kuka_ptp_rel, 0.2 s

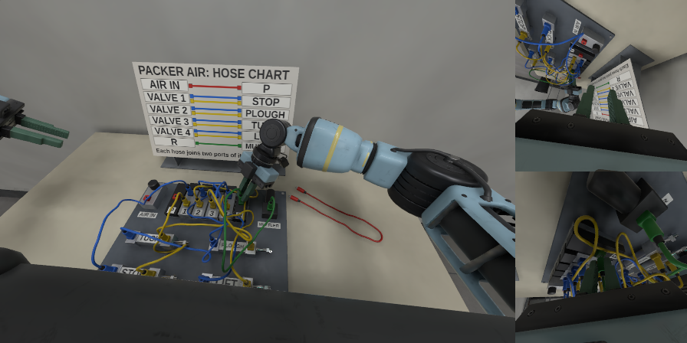R joints 101 9 -88 75 111 -75 -75, 449 77 81, -39 41 -83, -71 -71 -2, 13. L joints 85 83 -50 74 131 -91 -76, 463 522 253, 26 -70 -67, 94 34 0, 26. Torso joints 435. Base. Head 5 50. Camera 175 7 522, 64 6 -76, 9 -100 0

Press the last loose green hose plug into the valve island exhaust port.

R: PTP_REL {A1 -0.78, A2 -0.20, A3 -0.16, A4 -0.72, A5 -0.48, A6 0.25, A7 -0.69}
R: GRIP(0.1)
L: PTP_REL {A1 0.05, A2 -0.10, A3 0.01, A4 -0.12, A5 -0.07, A6 -0.07, A7 0.01}
